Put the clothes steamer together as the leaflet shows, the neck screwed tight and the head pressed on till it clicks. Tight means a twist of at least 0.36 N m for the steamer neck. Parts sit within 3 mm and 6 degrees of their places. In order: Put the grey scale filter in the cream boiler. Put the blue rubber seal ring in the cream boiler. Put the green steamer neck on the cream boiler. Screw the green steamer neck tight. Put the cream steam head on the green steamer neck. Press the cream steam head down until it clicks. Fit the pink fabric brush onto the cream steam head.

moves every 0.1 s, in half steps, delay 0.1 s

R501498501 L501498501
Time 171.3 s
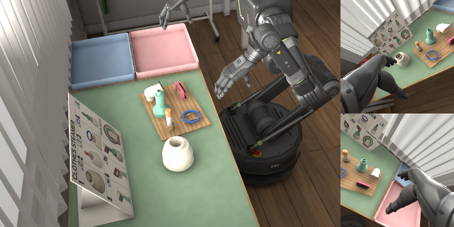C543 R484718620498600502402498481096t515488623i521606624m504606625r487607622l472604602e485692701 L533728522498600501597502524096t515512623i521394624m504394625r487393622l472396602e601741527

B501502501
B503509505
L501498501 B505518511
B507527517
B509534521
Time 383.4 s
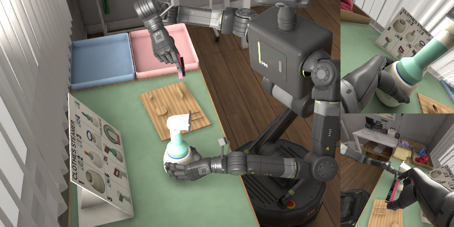C543 R486711544537593500504499400057t516499625i515595627m506545562r490542556l478541551e474710631 L479781491432525569571501570096t516518620i522400626m505399627r488397622l472402606e606788478

R510482421500510500500
R510488421500510500500e503478442
R510490424499510501500e506474445
R510492427497510500500
R510494430497508500500
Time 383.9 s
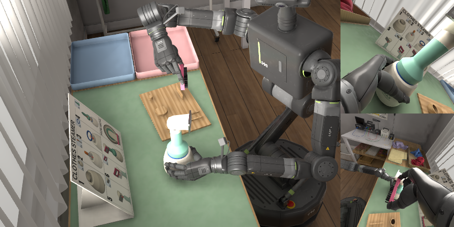C543 R489707521537593497495499400057t516499625i515595627m506545562r490542556l478541551e474704614 L479781491432524569571501570096t516518620i522400626m505399627r488397622l472402606e606788478

R510496435500508500500
R510498438500508500500
R510502441500508500500
R508506445499506501500
R507508449499504501500
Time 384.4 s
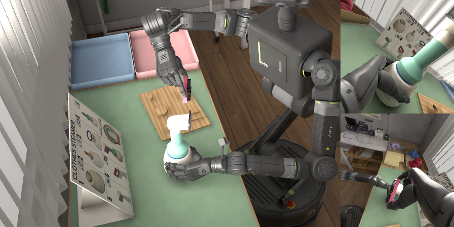C543 R491707504537593494488499401057t516499625i515595627m506545562r490542556l478541551e477701600 L479781491432524569571501570096t516518620i522400626m505399627r488397622l472402606e606788478

R504510455
R504512460
R505516468
R503520475
R502522482
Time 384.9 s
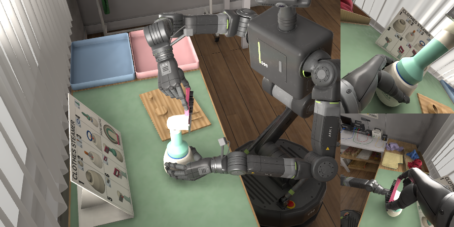C543 R493710492536593494486499401057t516499625i515595627m506545562r490542556l478541551e480701590 L479781491432524569571501570096t516518620i522400626m505399627r488397622l472402606e606788478

R502520490e500508497
R503512497e500500506
Re500498506
hold
hold
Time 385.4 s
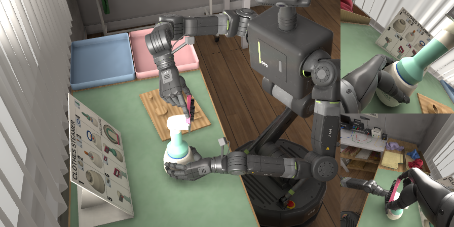C543 R493715489536593493486498401057t516499625i515595627m506545562r490542556l478541551e480702589 L479781491432524569571501570096t516518620i522400626m505399627r488397622l472402606e606788478

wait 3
R498496504
hold
hold
Rt499509501r500501499
hold
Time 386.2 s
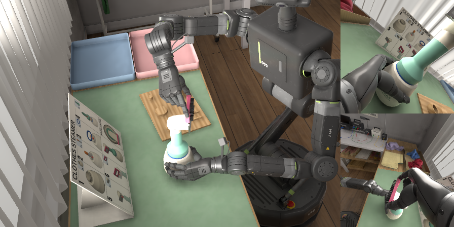C543 R493714490536593493486498401057t516499625i515595627m506545562r490542556l478541551e480702589 L479781491432524569571501570096t516518620i522400626m505399627r488397622l472402606e606788478

hold
R503502503
R503504503
R500506503
R503508503499502499500
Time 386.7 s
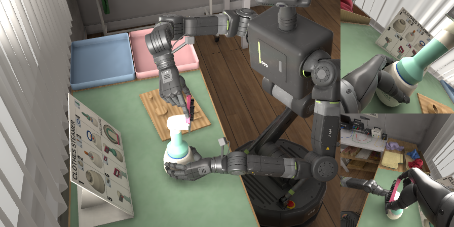C543 R493715490536593493486498401057t515499625i515595627m506545562r490543556l478541551e480703589 L479781491432524569571501570096t516518620i522400626m505399627r488397622l472402606e606788478

R503510503
R504510504
R503506503
R503504503t501509501
hold
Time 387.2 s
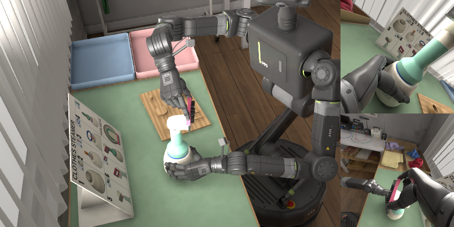C543 R493718490537593493485498401057t515499625i515595627m506545562r490543556l478541551e479705591 L479781491432524569571501570096t516518620i522400626m505399627r488397622l472402606e606788478

hold
hold
R500500503
hold
R501504504
R503506503
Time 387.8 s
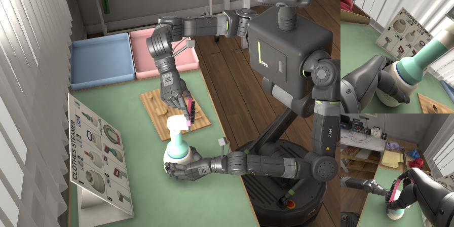C543 R493718490537593493485498401057t515499625i515595627m506545562r490543556l478541551e479705591 L479781491432524569571501570096t516518620i522400626m505399627r488397622l472402606e606788478

R500506503
R499506501
hold
R500504503
hold
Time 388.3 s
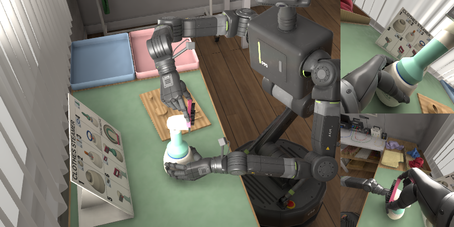C543 R493720490537593493485498401057t515499625i515595627m506545562r490543556l478541551e478706591 L479781491432524569571501570096t516518620i522400626m505399627r488397622l472402606e606788478

hold
hold
R501500501
R501502501
R503506503
R503508503
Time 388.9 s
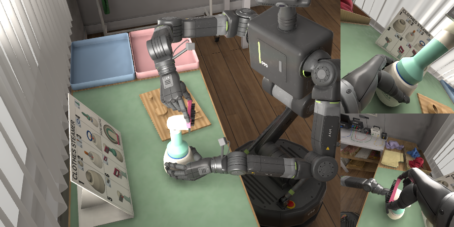C543 R493721490537593493485498401057t515499625i515595627m506545562r490543556l478541551e478707591 L479781491432524569571501570096t516518620i522400626m505399627r488397622l472402606e606788478

R501510501t502509501
R501510501
R501512501
R501512501
R501514501
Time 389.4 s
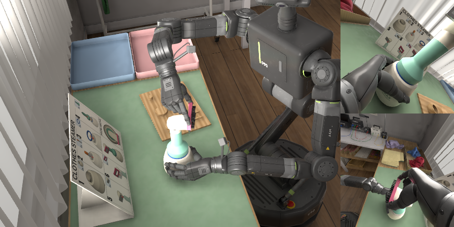C543 R493724490537593493485498401057t516499625i515595627m506545562r490543556l478541551e478708592 L479781491432524569571501570096t516518620i522400626m505399627r488397622l472402606e606788478

R500512503
R500512503
R500510503
R500510503
R501510501
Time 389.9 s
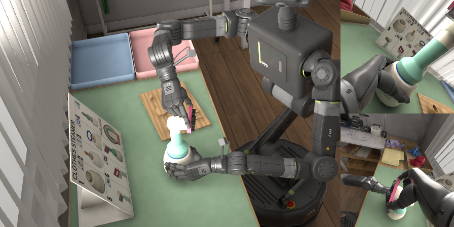C543 R493727490537593493485498401057t516499625i515595627m506545562r490543556l478541551e477710592 L479781491432524569571501570096t516518620i522400626m505399627r488397622l472402606e606788478

R501508501
R501504501
hold
Rt500509501
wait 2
R501502501
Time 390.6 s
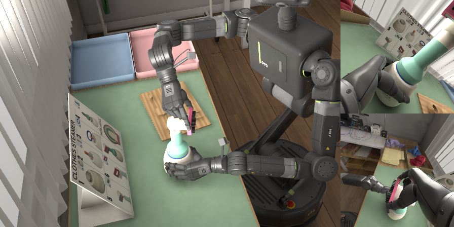C543 R493729490537593493485498401057t516499625i515595627m506545562r490543556l478541551e477711593 L479781491432524569571501570096t516518620i522400626m505399627r488397622l472402606e606788478

R501504501
R501506501
R501506501
R501508501
R500510503
hold
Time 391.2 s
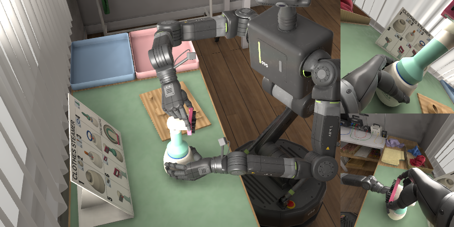C543 R493730490537593492485497401057t517499625i515595627m506545562r490543556l478541551e477712593 L479781491432524569571501570096t516518620i522400626m505399627r488397622l472402606e606788478

hold
R500504503t499507501i500497501
R500502503t500502500i500499500
R500498503t500499500i500501500
R501494501t500498500i500501500
R501492501t500497500i500502499
R501490501t500497500i500502499
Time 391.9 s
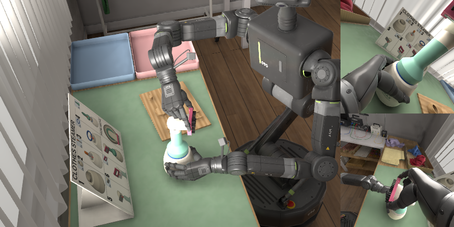C543 R493730490537593493485498401059t517498625i516598626m506545562r490543556l478541551e477712593 L479781491432524569571501570096t516518620i522400626m505399627r488397622l472402606e606788478

R500484503t500494499i500503499m500500502r500499501l500499501
R501478504t499493499i499507498m500499506r500499502l501498503
R501470504i499509497m500499509r500498506l500498505
R503466506t499496499m500499507r500499504e503480500
R501458510m500500505e503476503
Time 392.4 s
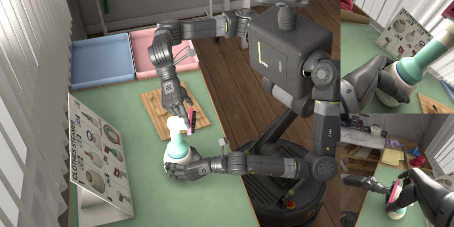C543 R493726490537593493485498401068t516490624i515601625m506544568r490541559l479539554e477710592 L479781491432524569571501570096t516518620i522400626m505399627r488397622l472402606e606788478

R502454517t499499500m500500503r500500502l501500502e503474509
R502450528
R503454538r500500502l501500502
R500464550499498501500m500500501r500500502l500500502
R499472557500496500500r500500502
